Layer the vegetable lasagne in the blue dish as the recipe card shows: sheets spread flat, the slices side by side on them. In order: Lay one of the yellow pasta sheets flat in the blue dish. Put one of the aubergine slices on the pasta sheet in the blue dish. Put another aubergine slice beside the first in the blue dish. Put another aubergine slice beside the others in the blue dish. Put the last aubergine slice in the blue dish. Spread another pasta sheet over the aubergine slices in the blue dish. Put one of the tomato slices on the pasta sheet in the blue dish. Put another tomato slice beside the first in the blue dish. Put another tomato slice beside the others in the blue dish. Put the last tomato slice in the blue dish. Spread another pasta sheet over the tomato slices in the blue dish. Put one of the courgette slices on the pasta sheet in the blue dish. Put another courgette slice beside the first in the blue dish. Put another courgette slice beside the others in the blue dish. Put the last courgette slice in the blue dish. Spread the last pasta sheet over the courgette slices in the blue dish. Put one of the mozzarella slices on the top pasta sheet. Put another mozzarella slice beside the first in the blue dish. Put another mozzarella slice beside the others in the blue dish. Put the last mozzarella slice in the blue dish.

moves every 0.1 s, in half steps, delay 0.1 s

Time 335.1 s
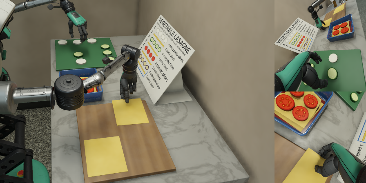C535 R503688496512580442484560579027t515525624i524568625m507567625r490541565l479539559e455641439 L432665600501600500418501558063t515492624i523414625m506414625r490460566l479461559e334638602

R503500500m499502500
hold
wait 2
R500496500
R498492501
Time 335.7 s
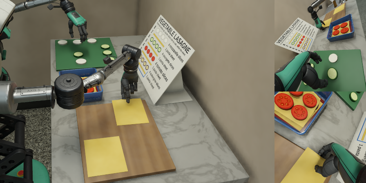C535 R503688496512580442484560579028t515525624i524568625m506568625r490541565l479539559e455640440 L432665600501600500418501558063t515492624i523414625m506414625r490460566l479461559e334638602

R498486501m501501500
R498486501m501499500
R500490500
Rm500499500
